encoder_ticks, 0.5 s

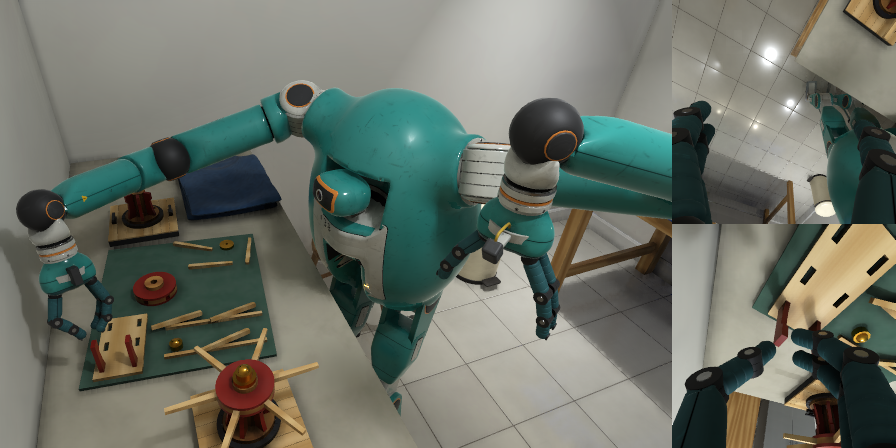R joints 69 42 -39 58 -101 90 19, 602 -227 118, 5 31 -95, -100 -4 -7, 14, tips 0 -16 145, 12 15 147, -12 15 146. L joints 117 111 -79 125 -58 105 -48, 271 368 366, 0 0 -100, 0 -100 0, 126, tips 0 75 145, 12 -74 147, -12 -74 147. Torso joints 485. Base. Camera 769 502 792, -63 -53 -57, -66 75 4
2834,2527,1608,2703,899,3068,2260,14,0,-16,145,12,15,147,-12,15,146,3382,3306,1148,3466,1386,3241,1506,126,0,75,145,12,-74,147,-12,-74,147,485,0,0,2048

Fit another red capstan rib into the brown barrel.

2834,2518,1605,2691,894,3054,2243,14,0,-16,145,12,15,147,-12,15,146,3382,3306,1148,3466,1386,3241,1506,126,0,75,145,12,-74,147,-12,-74,147,485,0,0,2048
